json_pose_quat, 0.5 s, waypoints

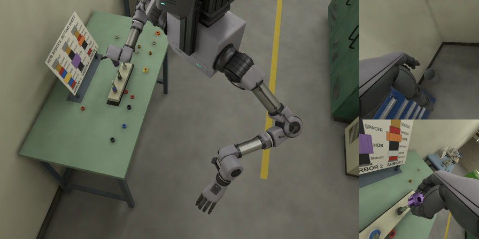R 146 -518 223, 0 0 -100, -62 -78 0, 34, tips 15 21 124, 23 70 125, 5 70 125, -12 42 56, -28 40 51. L 407 432 304, 0 0 -100, -100 0 0, 96, tips 15 12 123, 26 -105 124, 5 -106 125, -16 -106 122, -40 -102 103. Base. Camera 805 574 1677, -38 -32 -87, -69 73 3
{"right": {"position": [0.146, -0.518, 0.223], "rotation": [0.002, 0.944, -0.331, 0.000], "gripper": 0.034, "thumb": [0.015, 0.021, 0.124], "index": [0.023, 0.070, 0.125], "middle": [0.005, 0.070, 0.125], "ring": [-0.012, 0.042, 0.056], "little": [-0.028, 0.040, 0.051]}, "left": {"position": [0.407, 0.432, 0.304], "rotation": [0.001, 0.707, -0.707, 0.000], "gripper": 0.096, "thumb": [0.015, 0.012, 0.123], "index": [0.026, -0.105, 0.124], "middle": [0.005, -0.106, 0.125], "ring": [-0.016, -0.106, 0.122], "little": [-0.040, -0.102, 0.103]}, "base": [0.000, 0.000, 0.000]}

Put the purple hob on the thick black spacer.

{"right": {"position": [0.148, -0.517, 0.223], "rotation": [0.001, 0.944, -0.330, 0.001], "gripper": 0.019, "thumb": [0.016, 0.037, 0.121], "index": [0.022, 0.061, 0.123], "middle": [0.005, 0.062, 0.123], "little": [-0.027, 0.040, 0.052]}, "left": {"position": [0.408, 0.432, 0.305], "rotation": [0.000, 0.707, -0.707, 0.000]}, "base": [0.005, 0.002, -0.002]}
